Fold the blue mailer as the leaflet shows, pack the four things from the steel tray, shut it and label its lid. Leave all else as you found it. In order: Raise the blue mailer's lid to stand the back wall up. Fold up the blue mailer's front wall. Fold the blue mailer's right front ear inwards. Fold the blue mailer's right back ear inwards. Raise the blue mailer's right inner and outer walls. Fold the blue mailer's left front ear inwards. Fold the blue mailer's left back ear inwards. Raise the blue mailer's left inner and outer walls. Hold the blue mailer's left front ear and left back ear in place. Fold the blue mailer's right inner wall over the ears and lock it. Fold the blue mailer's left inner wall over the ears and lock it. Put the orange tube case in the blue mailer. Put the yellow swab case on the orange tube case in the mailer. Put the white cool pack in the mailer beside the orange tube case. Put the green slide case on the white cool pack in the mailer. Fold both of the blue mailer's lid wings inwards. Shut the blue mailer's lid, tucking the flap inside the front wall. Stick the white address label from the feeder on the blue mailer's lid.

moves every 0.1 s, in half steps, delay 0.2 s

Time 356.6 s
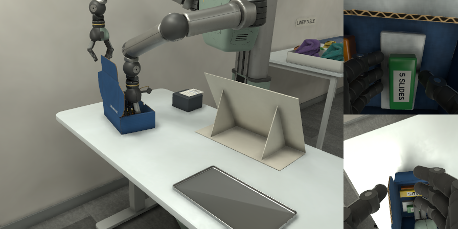C523 R416585634501600500589500546034t500473645i523525646m500525647r477525647e462493691 L460643585500600500547500412045t500532644i523470647m500469647r477470647e506535540

L504474500
L502462500
L502450500
L502436498
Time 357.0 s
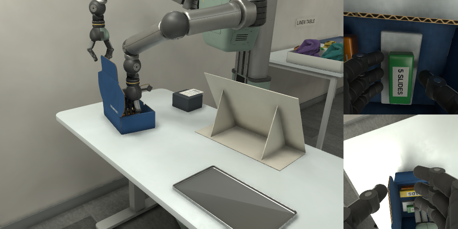C523 R416585634501600500589500546034t500473645i523525646m500525647r477525647e462493691 L461639585500600500547500412044t500532644i523470647m500470647r477470647e507534539

L504434494500504500500
L507438484500514502500
L509456481500518502500
L507478488
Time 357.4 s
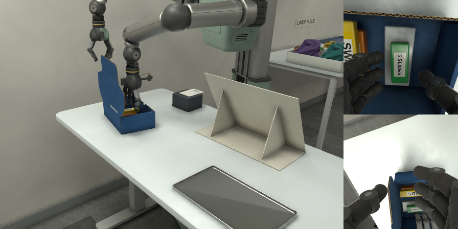C523 R416585634501600500589500546034t500473645i523525646m500525647r477525647e462493691 L461626584500600500545500410044t500532644i523470647m500470647r477469647e508526536

hold
hold
hold
hold
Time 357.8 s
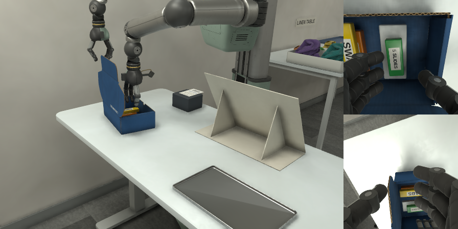C523 R416585634501600500589500546034t500473645i523525646m500525647r477525647e462493691 L462622582499600500539501408044t500532644i523470647m500470647r477469647e510523533

L511476489500516500500i500501500m500501500r500501500e506470494
L519454477500532502500t500496500i500505500m500505500r500505500e515440483
L522448471500534504500
R504496500 L520454471500534502500t500496500
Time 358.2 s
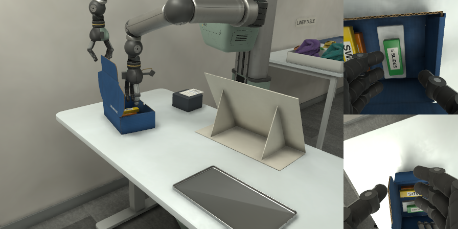C523 R416586634501600500589499546034t500473645i523525646m500525647r477525647e462493691 L463619580499600500531501405044t500532644i523470647m500471647r477470647e510520532

L516464467500536502500t500499500i500501500m500501500r500501500e525468477
L510468469500536502500t500495499i500503499m500503499r500503499
L510468471500534502500t500498500i500501500m500501500r500501500
L510468471500534502500t500497500i500502500m500502500r500502500
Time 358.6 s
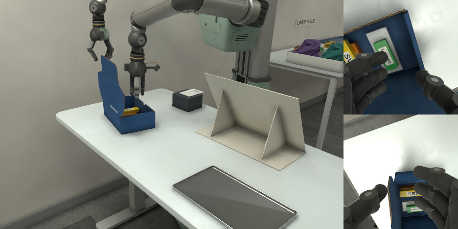C523 R417585634501600500589499546034t500473645i523525646m500525647r477525647e462493691 L467610574497600501504501400036t500529644i523475647m500475647r477474646e516509526

L512470471500534502500t500501501i500499501m500499501r500500501
L510470471500536504500t500500501m500499500
L510472471500536504500i500499500
L510470471498534502500
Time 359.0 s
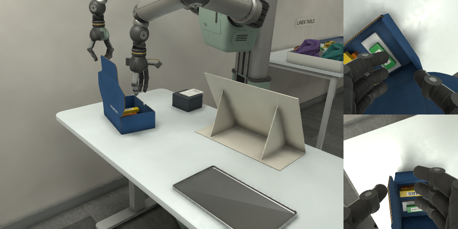C523 R417585634501600500589500546034t500473645i523525646m500525647r477525647e462493691 L469603567495600502477501403033t500527645i523476647m500476647r477475647e522504520

R504500494498500500500 L510470469498534502500
R503502488496500500500 L508470471500534502500e525478485
R503502484496500500500 L504472472500534502500
R503502484496500500500 L497472474500534504500
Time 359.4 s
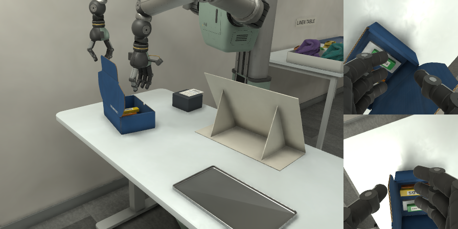C523 R417585633501600499589500546034t500473645i523525646m500525647r477525647e462493691 L470597561493600503452500412034t500527645i523475647m500475646r477475647e529500516

R501502484496498500500 L491476478500534502500
R501500484496498500500 L485480483500534502500
R503502484496500498500 L481482483500534504500
R503504484496500498500 L479480483498534504500
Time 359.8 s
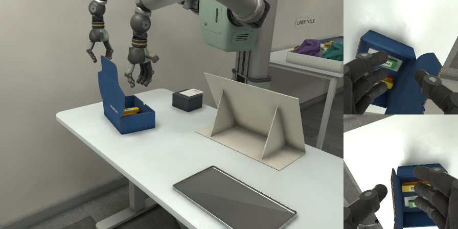C523 R417586629501600496588501547034t500473645i523525646m500525647r477525647e461494690 L469591555493600506431499428034t500527645i523475647m500475646r477475647e534496513

R503502484496500500500 L481480485498534502500
R503500486496500500500 L481482485500532502500
R503502486496500500500 L475490485500520502500
R503502484496498500500 L469500488
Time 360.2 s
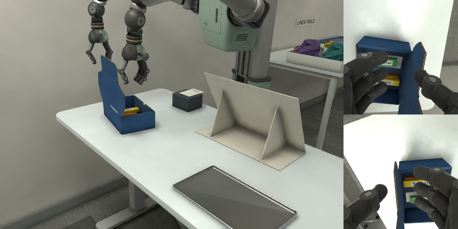C523 R417587625502600493588502547034t500473645i523525646m500525647r477525647e461495688 L464588551492599507414497448034t500527645i523475647m500475646r477475647e534494514

R501502484496498500500 L467504490
R501502486496500500500 L471504490
R502502492 L486502495
R504500498498500500500
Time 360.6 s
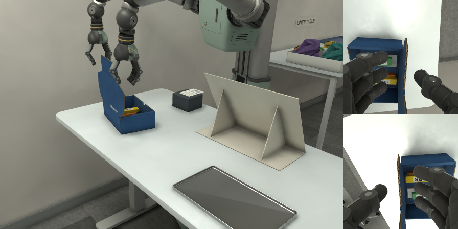C523 R417588621502599490588503547034t500473645i523525646m500525647r477525647e461497687 L457588548492599508412497453034t500527645i523475647m500475646r477475647e531494517

R504498502
hold
hold
hold
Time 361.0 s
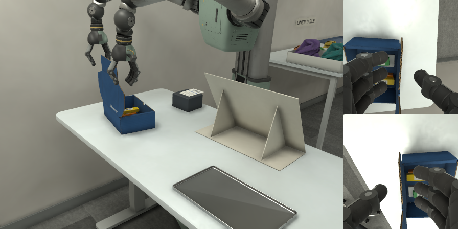C523 R417588621502599489588504547034t500473645i523525646m500525647r477525647e460497687 L456588548492599508412497453034t500527645i523475647m500475646r477475647e529494517

hold
L502500502
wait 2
L502498502
hold
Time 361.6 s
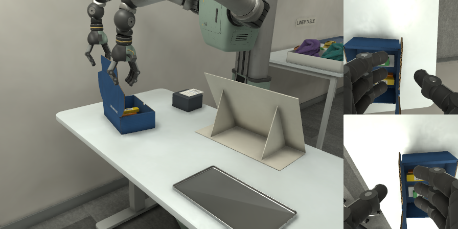C523 R417588621502599489588504547034t500473645i523525646m500525647r477525647e460497687 L456588548492599508412497453034t500527645i523475647m500475646r477475647e529495517

R502504500 L502504502
R502516500 L502518502
R502524498 L500526502
R504526496 L500526504
R506526496 L500526504
R506526498502498498500 L500524504500498500500
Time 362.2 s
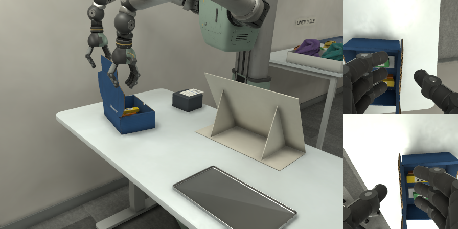C523 R417591620502599489588503547034t500473645i523525646m500525647r477525647e460499686 L456592548492599508412497453034t500527645i523475647m500475646r477475647e528496517

R506526498 L500524504
R504526496 L502524502
R502526496 L502524502
R500524496 L500524504502500500500
